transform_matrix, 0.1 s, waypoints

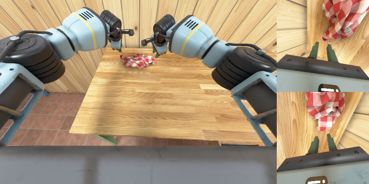R 753 -112 900, 46 -1 -89, 81 42 41, 28. L 792 120 919, 55 0 -84, -83 10 -54, 28. Base. Head 0 55. Camera 202 0 1251, 57 0 -82, 0 -100 0
right matrix: -0.365 0.809 0.460 0.753 0.909 0.418 -0.014 -0.112 -0.204 0.413 -0.888 0.900; gripper: 0.028
left matrix: -0.082 -0.834 0.545 0.792 -0.995 0.096 -0.003 0.120 -0.050 -0.543 -0.838 0.919; gripper: 0.028
base: 0.000 0.000 0.000
head: 0.001 0.960

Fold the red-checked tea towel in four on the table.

right matrix: -0.512 0.711 0.482 0.747 0.807 0.590 -0.014 -0.114 -0.295 0.382 -0.876 0.896
left matrix: -0.085 -0.835 0.543 0.792 -0.995 0.100 -0.003 0.119 -0.051 -0.540 -0.840 0.919
base: 0.000 0.001 0.000
head: -0.003 0.959
